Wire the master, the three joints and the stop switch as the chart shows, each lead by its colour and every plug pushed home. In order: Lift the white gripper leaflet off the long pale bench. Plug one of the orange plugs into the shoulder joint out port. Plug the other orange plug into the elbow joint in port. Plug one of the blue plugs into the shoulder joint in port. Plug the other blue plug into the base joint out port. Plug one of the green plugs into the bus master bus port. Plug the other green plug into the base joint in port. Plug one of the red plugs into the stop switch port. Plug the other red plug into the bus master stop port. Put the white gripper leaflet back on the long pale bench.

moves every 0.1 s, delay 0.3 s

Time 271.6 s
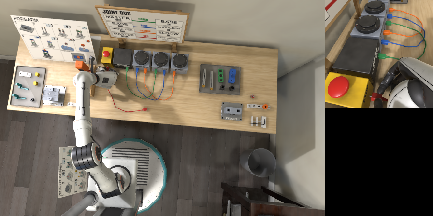C582 R411844361473579556589542483001t524550654i526581657m509564589r486561579l469560572e419741234

R500499503499502500500
R500498503499502500500
R500498503499502500500
R500498504
R500499504499501500500
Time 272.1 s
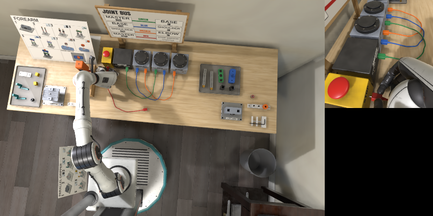C582 R411844361474579556589542481001t523550654i526581657m509564589r486561579l469560572e419741235

R500498504499502500500
R500499504
R500499505500501500500
R500498505500501500500
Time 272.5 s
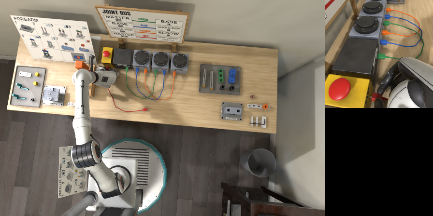C582 R411844361476580555588542478001t522550654i526581657m509564589r486561579l469560572e419742236

R500498506500501500500
R501499506
R501499506
R501499505
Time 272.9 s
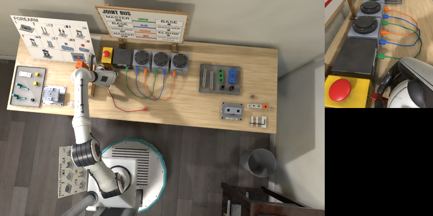C582 R411844362477581555587542475001t522550654i526582657m509564589r486561579l469560572e418743237

hold
hold
R501500501501497500500
R502500498502494500500
